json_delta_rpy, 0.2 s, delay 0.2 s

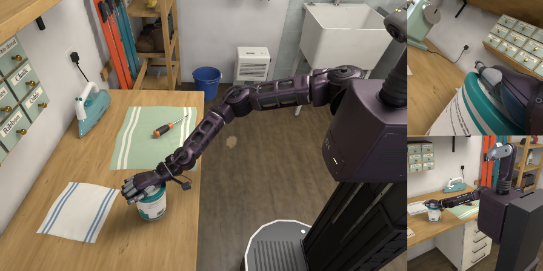R 671 50 93, 47 35 -81, 73 37 58, 0, tips 46 84 66, 19 54 80, 4 55 83, -10 55 82, -26 54 74. Camera 453 463 786, 2 -72 -69, -100 -3 0

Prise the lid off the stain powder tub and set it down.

{"arm": {"position": {"x": 0.0, "y": 0.2, "z": -1.1}}}
